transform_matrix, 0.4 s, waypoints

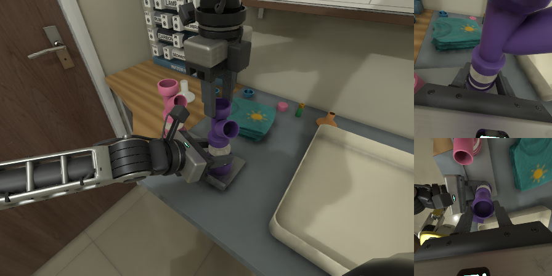R 398 -162 196, 1 -3 -100, 50 -87 3, 45. L 397 -169 62, 22 -87 -44, -97 -24 0, 52. Base. Head -21 43. Camera 117 -30 395, 68 -26 -68, -36 -93 0
right matrix: 0.866 0.500 0.012 0.398 0.500 -0.866 -0.033 -0.162 -0.006 0.034 -0.999 0.196; gripper: 0.045
left matrix: 0.106 -0.971 0.215 0.397 -0.426 -0.240 -0.872 -0.169 0.898 0.000 -0.439 0.062; gripper: 0.052
base: 0.000 0.000 0.000
head: -0.367 0.751

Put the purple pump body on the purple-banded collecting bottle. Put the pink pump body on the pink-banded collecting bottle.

right matrix: 0.865 0.501 0.011 0.399 0.501 -0.865 -0.023 -0.165 -0.002 0.026 -1.000 0.193; gripper: 0.035
left matrix: 0.103 -0.971 0.215 0.397 -0.424 -0.238 -0.874 -0.169 0.900 -0.002 -0.436 0.062; gripper: 0.042
